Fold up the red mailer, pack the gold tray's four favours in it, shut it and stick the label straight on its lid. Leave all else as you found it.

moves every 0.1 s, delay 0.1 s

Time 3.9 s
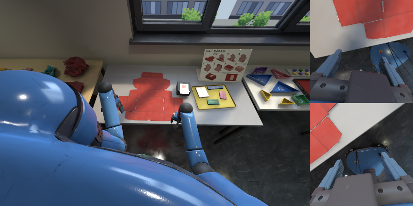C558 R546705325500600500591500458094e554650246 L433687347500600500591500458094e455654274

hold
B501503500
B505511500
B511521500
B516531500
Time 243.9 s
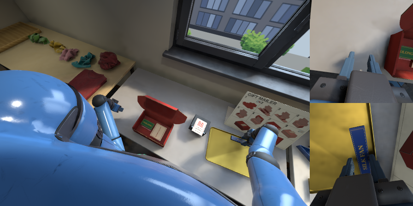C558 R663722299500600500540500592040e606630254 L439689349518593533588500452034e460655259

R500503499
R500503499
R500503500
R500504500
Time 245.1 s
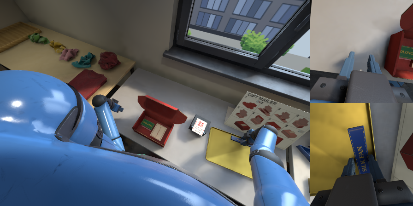C558 R664723300501600501539499592035e609627256 L439689349518593533588500452034e460655259

R499505498499500501495
hold
R498505498499500500495
hold
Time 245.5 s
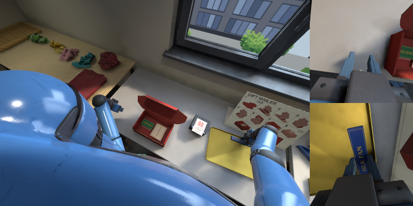C558 R664723300500600501539499592028e609627256 L439689349518593533588500452034e461655259

R498505498499500501495
hold
R499505499500500500495
hold
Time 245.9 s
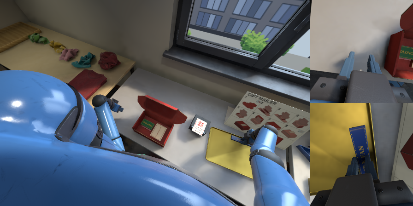C558 R664723300500600500539500592019e609627256 L439689349518593533588500452034e460655259

hold
hold
R499501500502500499500
R500496501504500498500
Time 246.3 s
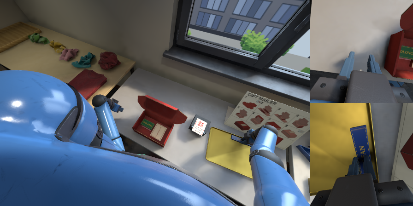C558 R664723300501600501539499592014e608627256 L439689349518593533588500452034e460655259

R500493502506500497503
R501492502508500497496
R500493502509500496500
R502494504510500495496
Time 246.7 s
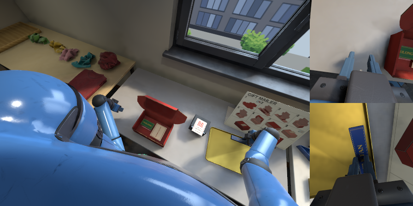C558 R664720300505599511539488591014e601636249 L439689349518593533588500452034e460655259

R502497505510500496504
R503498506511500496504
R503498506512500495500
R502498506512500494500
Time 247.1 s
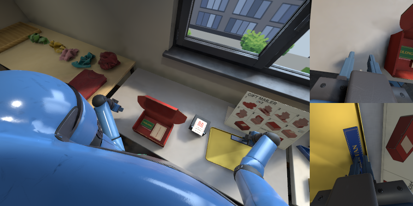C558 R665719303513595529537468587003e594643241 L439689349518593533588500452034e460655259

R502498506512500494500
R503499506512500495500
R503500506512500495500
R502502506512500495500
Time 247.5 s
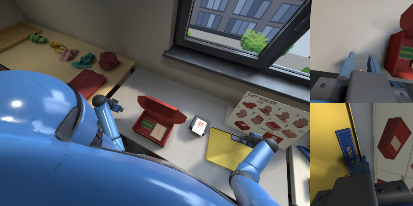C558 R666718306519588544535452581003e591645238 L439689349518593533588500452034e460655259

R502504505508500496500
R501505503504500498500
R500504501
R500505500
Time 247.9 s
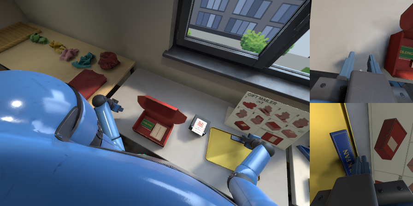C558 R667720307523582553532442575003e589646236 L439689349518593533588500452034e460655259

R500506500
R500505500
hold
hold
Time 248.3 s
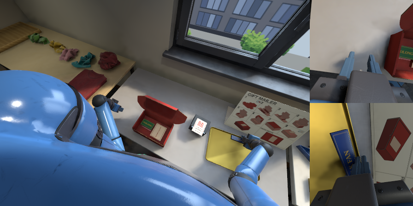C558 R667722307523582553532442575003e590646236 L439689349518593533588500452034e460655259

hold
R499501498
R498501496
R498501495
R498501496
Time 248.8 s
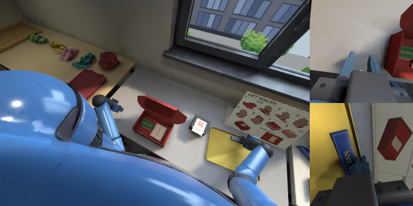C558 R666722306523582553532442575003e589646236 L439689349518593533588500452034e460655259

R498500496
R498500495
R498500495
R498501495
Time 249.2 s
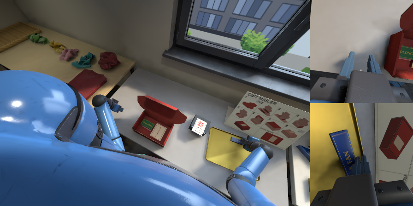C558 R665722304523582553532442575003e588648234 L439689349518593533588500452034e460655259

R499501496
R499500497
R499500498
hold
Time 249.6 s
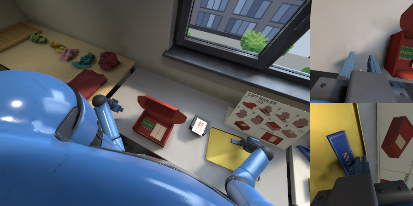C558 R665722303523582553532442575003e587648233 L439689349518593533588500452034e460655259

hold
R500497500498499501500
R499495499497497501500
R500493500496497502500
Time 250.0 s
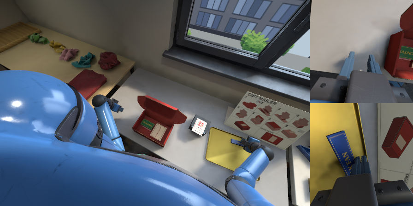C558 R665722303522583551532444577003e587648233 L439689349518593533588500452034e460655259

R500494499495497502511
R500494499494497502500
R499496498493498503522
R499496497491500504500
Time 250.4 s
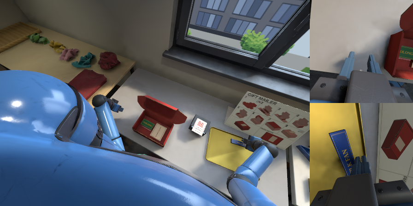C558 R665719302516588544530453583017e589647235 L439689349518593533588500452034e460655259

R498496496490500504519
R497497495489500504500
R497498494488500504511
R498498494487500505500
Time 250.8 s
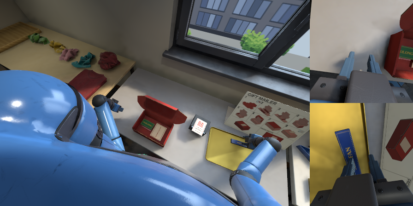C558 R664718300512594531532467589043e592645238 L439689349518593533588500452034e460655259

R498500494487500505500
R498502493486500505500
R498504493486501505500
R498504496488500504500
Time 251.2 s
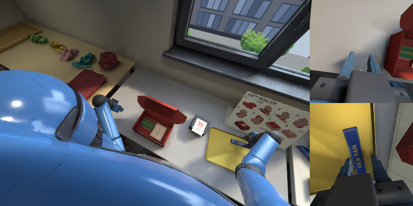C558 R663719297504600508534491593047e599638246 L439689349518593533588500452034e460655259

R498505497491500503500
R499505497
R499506498499500501500
R499506499
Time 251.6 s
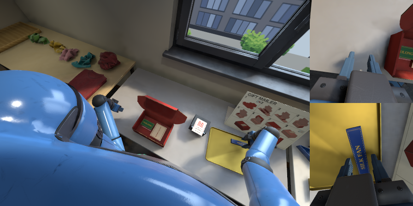C558 R662721295501600500535500594047e602635250 L439689349518593533588500452034e460655259

R500506500
R500507500
R500507500
hold
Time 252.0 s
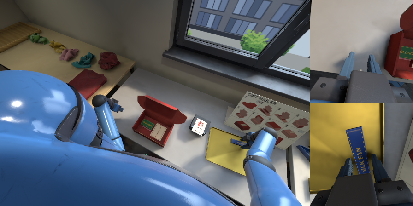C558 R662724296500600500534500594047e604633251 L439689349518593533588500452034e460655259

hold
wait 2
R500500500500500500495
hold
hold
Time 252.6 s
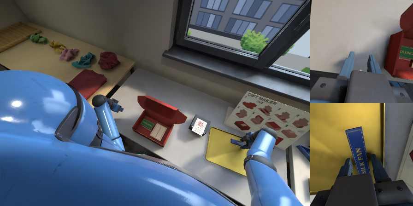C558 R662725296500600500534500594047e604633251 L439689349518593533588500452034e460655259

R500500500500500500504
R500499500500500500504
R500499500500500500504
R499500500500500500504
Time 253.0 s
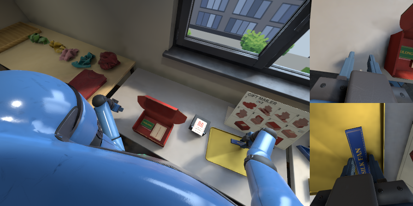C558 R662725296500600500534500594035e604633251 L439689349518593533588500452034e460655259

R500500500500500500504
R500500500500500500504
hold
hold
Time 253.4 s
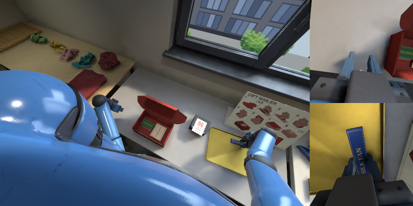C558 R662725296500600500534500594031e604632252 L439689349518593533588500452034e460655259

hold
R498488499
R496476499
R492475498
R488478497
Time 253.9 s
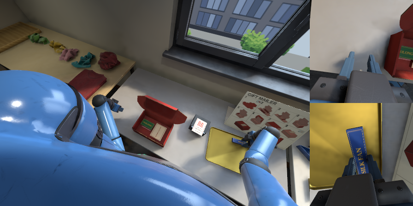C558 R661718295501600500535500594031e601636249 L439689349518593533588500452034e460655259

R483481497
R478483497500501501500
R473485496501502502500
R468486496
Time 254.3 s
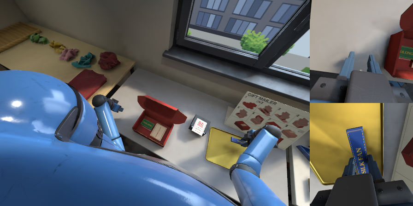C558 R653710294500600501535499593031e592643244 L439689349518593533588500452034e460655259

R463486496500501502500
R461487495500502502500
R459490495500502502500
R459493496500502503500
